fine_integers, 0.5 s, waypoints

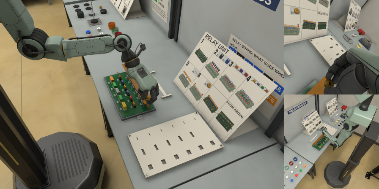R 533 -265 89, 1 0 -100, 30 -95 0, 17, tips 19 38 148, 31 75 150, 8 74 150, -14 51 67. Base. Camera 227 -876 784, 30 64 -71, 91 -42 -1
53266,-26545,8938,-31027,-4721,-138,1689,1898,3828,14818,3071,7458,14968,821,7397,14964,-1365,5138,6744,0,0,0

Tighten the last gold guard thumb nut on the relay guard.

53326,-26583,8975,-30678,6665,16,232,2080,5189,14430,2941,6887,14788,793,6655,14673,-1360,5057,6793,-19,1,-8
